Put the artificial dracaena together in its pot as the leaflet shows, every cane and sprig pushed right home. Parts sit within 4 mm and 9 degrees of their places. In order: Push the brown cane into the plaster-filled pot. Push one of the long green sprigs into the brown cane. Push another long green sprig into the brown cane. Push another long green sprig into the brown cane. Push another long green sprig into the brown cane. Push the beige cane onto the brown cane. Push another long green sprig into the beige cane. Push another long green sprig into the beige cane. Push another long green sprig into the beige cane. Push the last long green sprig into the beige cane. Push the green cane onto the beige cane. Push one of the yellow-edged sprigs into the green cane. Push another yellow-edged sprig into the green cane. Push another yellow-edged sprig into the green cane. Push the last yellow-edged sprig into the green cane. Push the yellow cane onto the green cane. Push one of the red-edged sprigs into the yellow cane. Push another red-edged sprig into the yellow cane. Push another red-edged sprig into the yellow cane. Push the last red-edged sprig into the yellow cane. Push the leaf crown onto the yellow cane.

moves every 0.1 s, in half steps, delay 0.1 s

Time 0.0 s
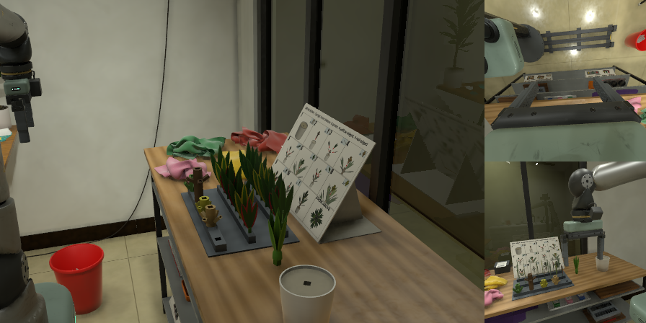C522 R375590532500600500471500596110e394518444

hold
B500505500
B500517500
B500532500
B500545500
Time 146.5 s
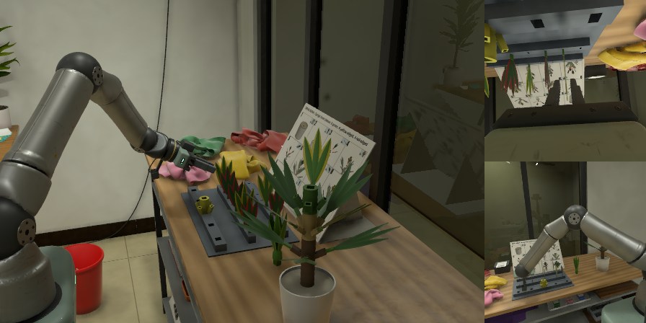C522 R477647613583550525471500596020e410557533

R539522512
R537522511
R528518507
R516510504
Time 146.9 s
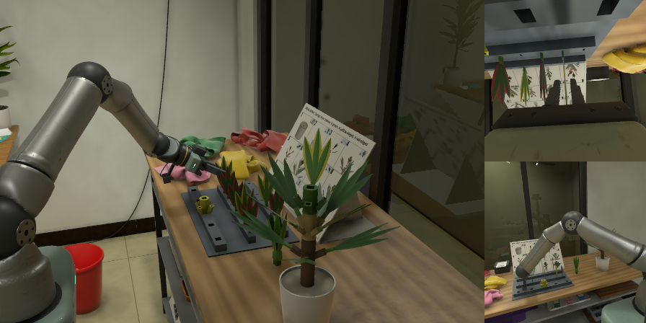C522 R485652615583550524472500596020e414562536

R505502503
R502502501
hold
R500500500500500500480
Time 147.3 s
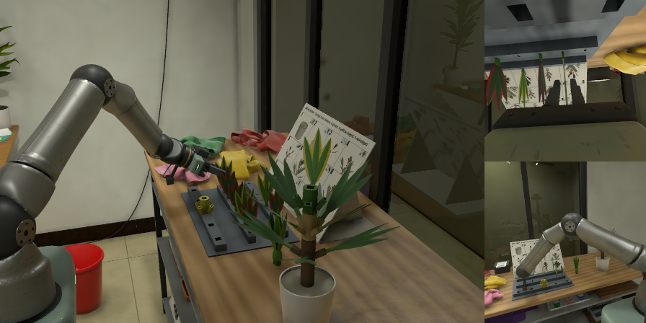C522 R487652615583550525472500596020e415564536

hold
hold
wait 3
R500490500
R500476500
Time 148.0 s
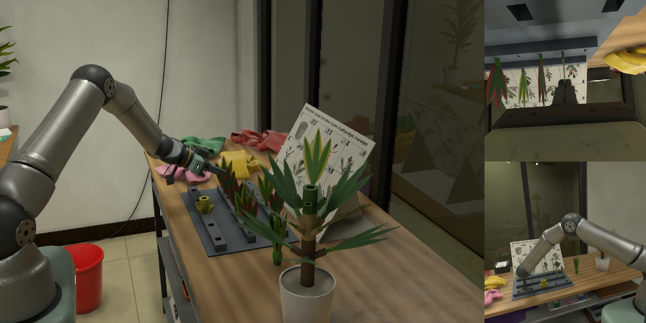C522 R487652615583550525472500596001e415564536

R500460500501500503500
R498446499
R499430493501498507500
R500418482501496512500
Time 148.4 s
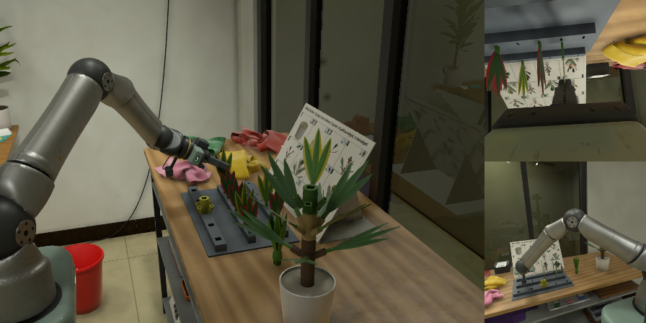C522 R486644615582551525471500596001e415559533

R502410470499494515500e516428432
R500408460499494515500e516426423
R502410447499494515500
R503414439499492515500
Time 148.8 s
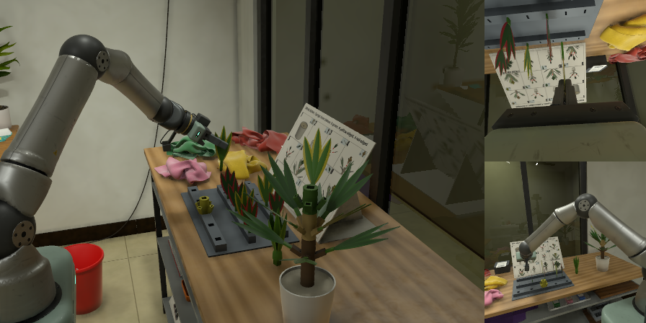C522 R486625609576559528468496595001e417544519

R506420434499492515500
R509424428499492515500
R510428425499490515500
R513432419502490514500
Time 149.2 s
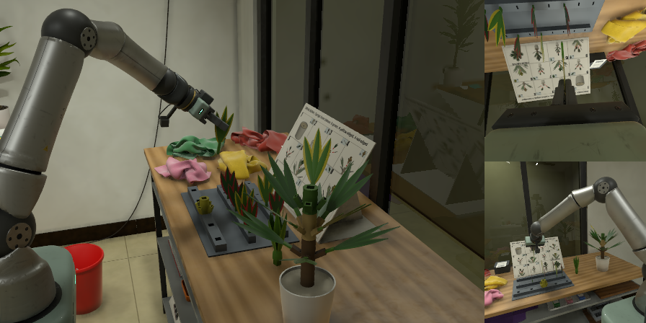C522 R488607595567567532462493592001e417530500

R514438418502490514500
R515442416502488514500
R520446414502486514500
R524448411503486513500
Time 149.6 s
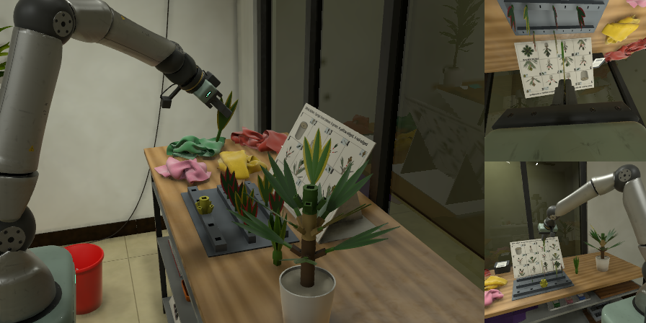C522 R490592577557573539456487589001e413521480

R525452410503488513500
R526454408505486513500
R528460407505484513500
R530462408507484512500
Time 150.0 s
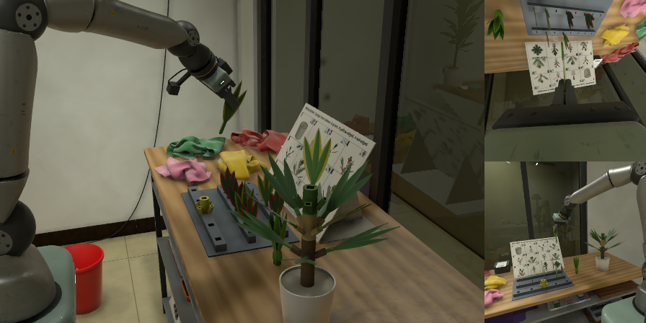C522 R496581556545576546448481583001e407517466

R531466410508484511500
R534468410508484511500
R539472408508484511500
R542476407509484509500
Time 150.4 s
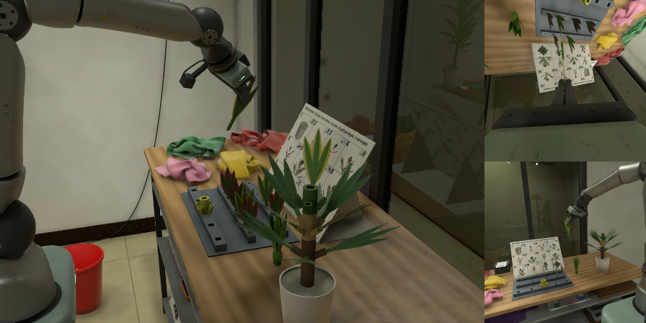C522 R503573536533577555441471575001e404516461

R544482408512484508500
R545486409512484508500
R548490408512484508500
R550492409513482506500
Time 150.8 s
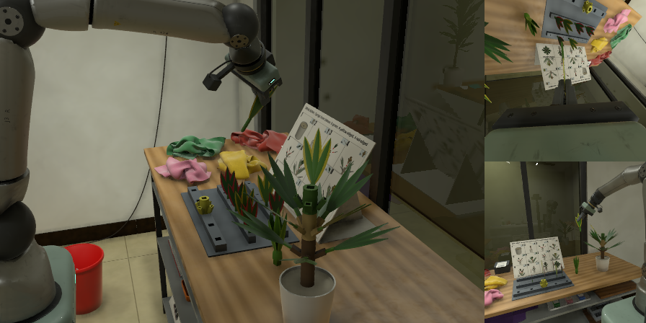C522 R512569516521574564434462565001e413518456

R553496410515482505500
R554502413515484505500
R558506415516486504500e579546443
R560510416517486502500
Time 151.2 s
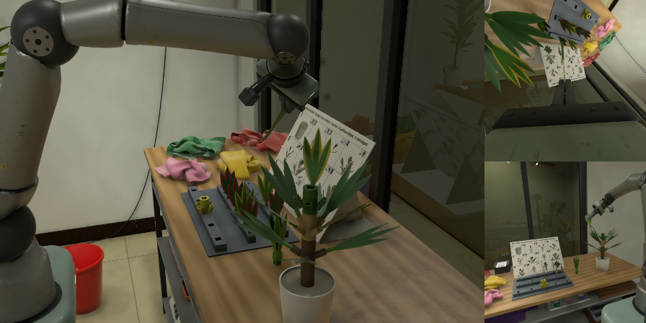C522 R524568495508567574429452551001e429524447

R563518417518486500500
R564522425519486498500
R564528429520488496500
R561534434521488495500
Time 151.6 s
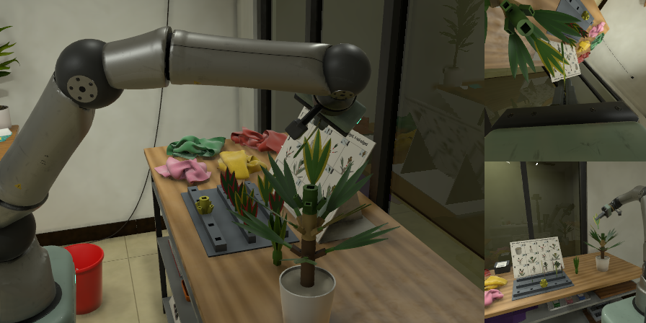C522 R538571477499557582424446536001e448539434

R553538448519492494500
R541538462515496492500
R519532480511498492500
R504526493
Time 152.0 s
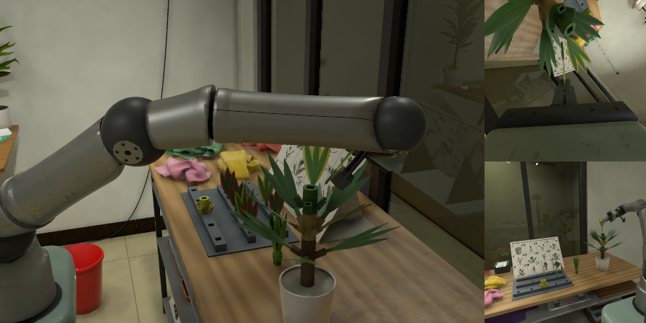C522 R549579465496545589419446524001e462557427

R496518500501500498500
R495512502
hold
hold
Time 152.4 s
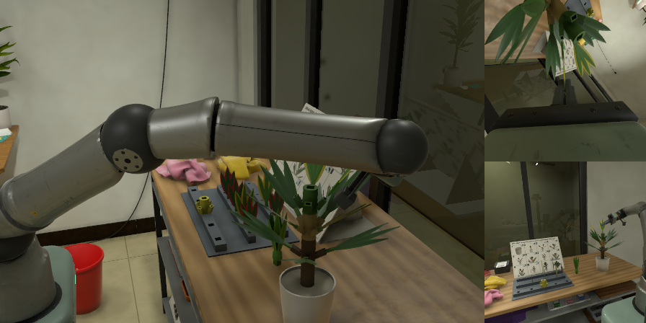C522 R549583464497543590418447522001e462558425

hold
R497502501
R496506500502500501500
R494506499
R496508500
